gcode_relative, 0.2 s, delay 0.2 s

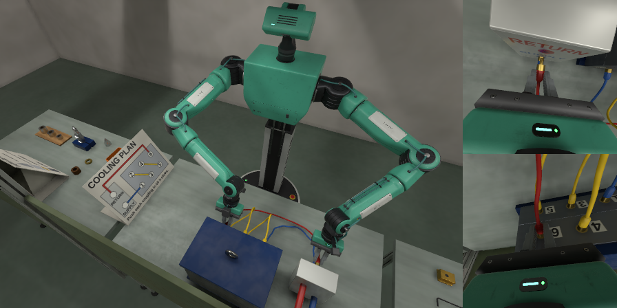R 657 -12 147, 38 0 -93, 0 100 0, 15. L 633 391 134, 42 -2 -91, -1 -100 1, 16. Base. Camera 1063 225 1138, -60 -30 -74, -43 90 -2

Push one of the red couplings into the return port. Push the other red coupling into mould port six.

T1 G91 G1 X0.0 Y0.0 Z0.0 A0.0 B0.0 C0.0 S0.1
T2 G91 G1 X2.7 Y-2.1 Z6.6 A-0.1 B-0.5 C1.0 S0.4
